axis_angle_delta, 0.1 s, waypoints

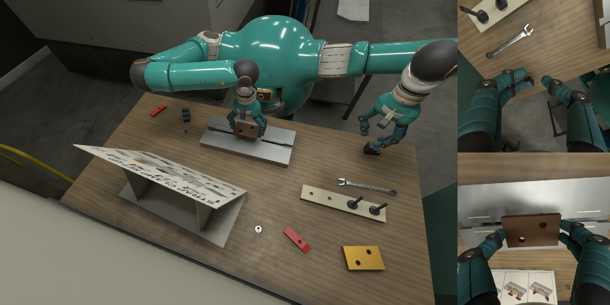R 345 0 80, 0 0 -100, 0 100 0, 85, tips 0 -54 146, 12 48 147, -12 48 147. L 335 371 159, 0 0 -100, -50 -87 0, 24, tips 0 21 145, 12 -20 147, -12 -20 146. Base. Camera 789 146 660, -48 -26 -84, -34 94 -9

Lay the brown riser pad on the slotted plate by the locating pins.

right position: 0.1 0.0 -0.2; rotation: 0.04 -0.47 -0.88 0.4; gripper: 7.0; thumb: 0.0 1.5 0.0; index: 0.0 -1.2 -0.1; middle: 0.0 -1.2 -0.1
left position: 0.0 0.0 0.0; rotation: -0.44 0.71 -0.55 0.3; gripper: 2.3; thumb: 0.0 0.0 0.0; index: 0.0 0.0 0.0; middle: 0.0 0.0 0.0
base: 0.0 0.0 0.0
